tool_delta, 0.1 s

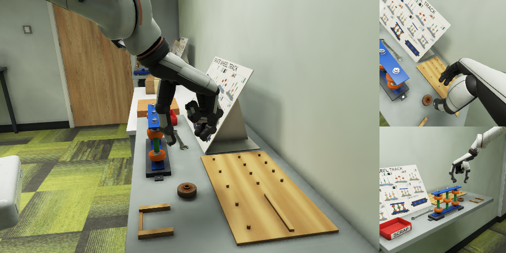R -12 233 578, -2 100 0, 88 2 47, 56, tips 21 28 177, 34 105 178, 9 105 178, -14 57 94, -30 56 84. Base. Camera 1192, -1 35 94, 100 2 0

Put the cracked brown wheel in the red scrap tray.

R492496526500499499500t500500500i500500500m500500500r500500500l500500499 B500500500
